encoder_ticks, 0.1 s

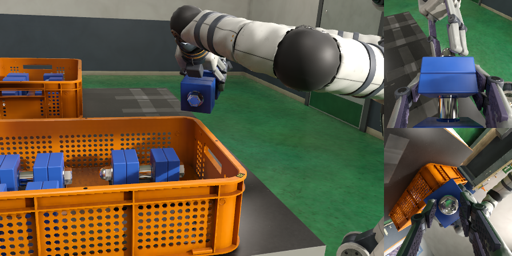R joints 124 -3 84 30 165 83 134, 498 137 195, -38 84 -39, -80 -10 59, 38. L joints -39 112 -104 97 142 60 -57, 479 198 190, 21 -78 -59, -97 -26 1, 69. Torso joints 329. Camera 57 1042 363, 45 -84 -30, -87 -49 5
3453,2017,3002,2393,3926,2991,3573,38,1599,3320,863,3152,3661,2734,1404,69,329

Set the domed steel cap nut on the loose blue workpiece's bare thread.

3454,2019,3002,2396,3925,2989,3574,38,1602,3320,863,3153,3659,2737,1407,60,330
